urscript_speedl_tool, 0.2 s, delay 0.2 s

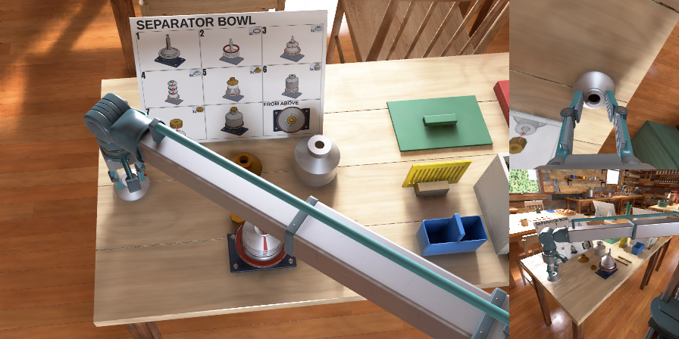R -250 1107 621, 0 100 0, -89 0 -45, 37. Camera 1942, 2 86 50, 100 -2 0

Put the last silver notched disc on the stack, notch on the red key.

speedl(in_tool([0.008, -0.008, -0.080, 0.00, 0.00, 0.43]), a=5)
rq_move(255)
